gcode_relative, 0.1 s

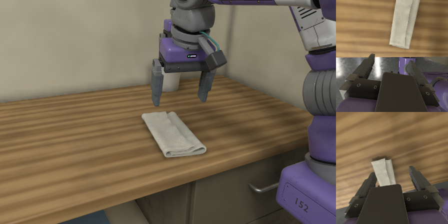R 172 -597 182, 0 -4 -100, -99 17 0, 94. L 320 -336 180, -5 -27 -96, -98 18 0, 94. Camera 614 151 387, -44 -81 -40, -88 47 3

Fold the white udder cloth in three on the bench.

M2
